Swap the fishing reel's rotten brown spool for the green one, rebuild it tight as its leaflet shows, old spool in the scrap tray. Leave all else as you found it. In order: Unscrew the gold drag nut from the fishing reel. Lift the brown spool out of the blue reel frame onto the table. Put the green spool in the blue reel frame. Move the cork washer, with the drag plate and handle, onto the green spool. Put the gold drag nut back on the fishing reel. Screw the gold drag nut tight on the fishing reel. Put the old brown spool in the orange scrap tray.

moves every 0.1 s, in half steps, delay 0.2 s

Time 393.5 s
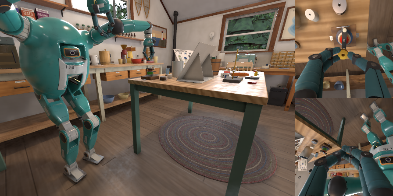C517 R450468413504584554402513487000t500496644i512503646m488503646e388453352 L502497522500600500421500438016t500517645i512484647m488483647e451448467

L502536498t500493497m500507497
L500526498
L500514498
hold
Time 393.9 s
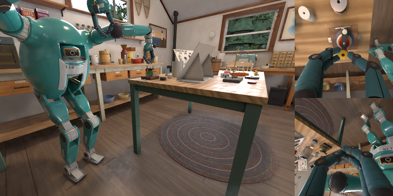C517 R450468413504584554402513487000t500496644i512503646m488503646e388453352 L502505522500600500422500438016t500517645i512484647m488484647e451454467

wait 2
Lt500492497i500506498m500506498
hold
Lm500507498
hold
Lt500491497
Li500507498
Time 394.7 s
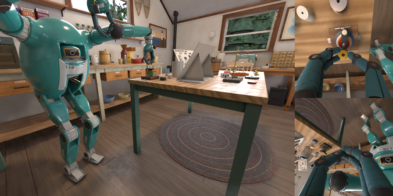C517 R450468413504584554402513487000t500496644i512503646m488503646e388453352 L502507521500600500421500438016t500518645i512484647m488484646e451455467

hold
Lm500508498
hold
hold
hold
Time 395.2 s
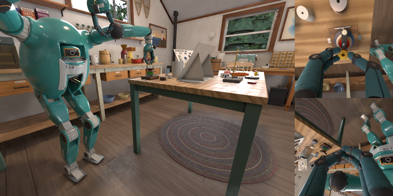C517 R450468413504584554402513487000t500496644i512503646m488503646e388453352 L502507521500600500421500438016t500517645i512484647m488484647e451455467

Lm500508497
Lt500490496
Li500508497
hold
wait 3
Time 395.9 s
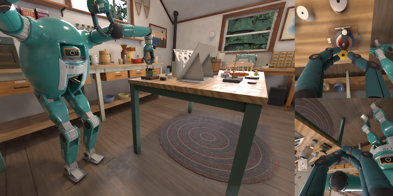C517 R450468413504584554402513487000t500496644i512503646m488503646e388453352 L502507521500600500421500438016t500517645i512485647m488484647e451455467

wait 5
L506504489
L511510480
L509516483
L505518495
L502512500
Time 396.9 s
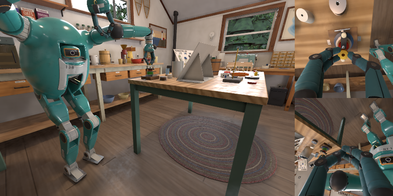C517 R450468413504584554402513487000t500496644i512503646m488503646e388453352 L504508519500600500421500438016t500517645i512485647m488484647e451455466

L500504500
hold
hold
hold
hold
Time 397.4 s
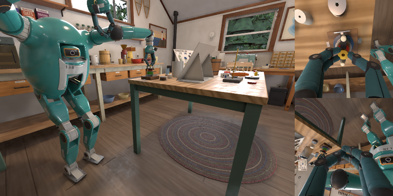C517 R450468413504584554402513487000t500496644i512503646m488503646e388453352 L504510518500600500422500438016t500517645i512485647m488484647e450457466

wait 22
L500504500m500509496
L500506500
L500508500
L500510500
L500510500
L500508500
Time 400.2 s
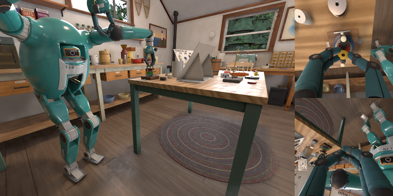C517 R450468413504584554402513487000t500496644i512503646m488503646e388453352 L504511518500600500422500438016t500517645i512485646m488484646e450458466

hold
hold
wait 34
L500502500502544500500i500509497e498496498
L500502500502586500500t500489496m500510497
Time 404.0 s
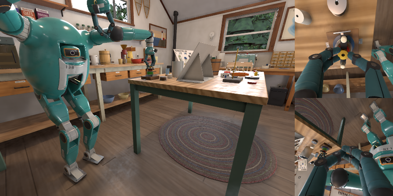C517 R450468413504584554402513487000t500496644i512503646m488503646e388453352 L504513518500600500422500438016t500517645i512485646m488484646e450459466

L500502498502600500500i500510497
L500502498502600502500
L500502498502602502500e502500500
L500502498502602502500
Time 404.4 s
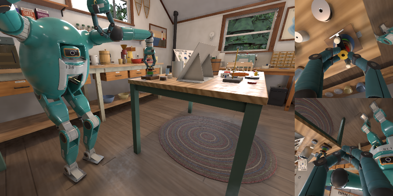C517 R450468413504584554402513487000t500496644i512503646m488503646e388453352 L504513519500600500401500484016t500517645i512485646m488484646e450459466

L500502498500602502500
L500502498500600502500
L501502496502600500500e498502500
L501502496502602500500
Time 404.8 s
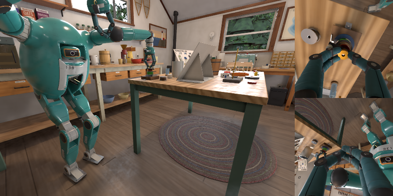C517 R450468413504584554402513487000t500496644i512503646m488503646e389453352 L504513519500600500418500558016t500518645i512486646m488484646e451459466

L499502496502602502500
L499502496502600502500
L499502496502600502500t500487495i500507497m500508497e498502498
L498502498502594500500t500490496i500505498m500506498
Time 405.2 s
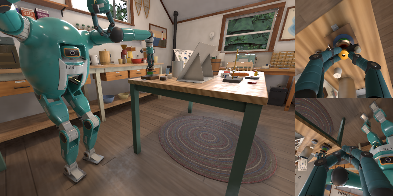C517 R450468413504584554402513487000t500496644i512503646m488503646e388453352 L504513519500600500482500598016t500519645i512486646m488485646e451460466

L498502498500558500500t500496499i500502500m500502500
Lt500501500i500499500m500499500
L498502498500496502500t500502500i500497500m500497500
L500502498500480500500t500502500i500496500m500496500
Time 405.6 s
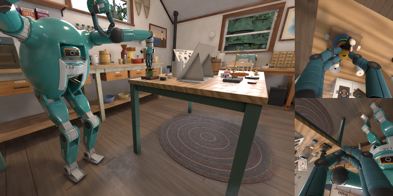C517 R450468413504584554402513487000t500496644i512503646m488503646e389453352 L504513519500600500543500590016t500520645i512487646m488486646e451461466

L500502498498448500500t500503500i500495500m500495500
L500500500498414500500t500504499i500493500m500493500e500492500
L500500500498398498500t500504499i500494500
L500498500500398498500t500502499
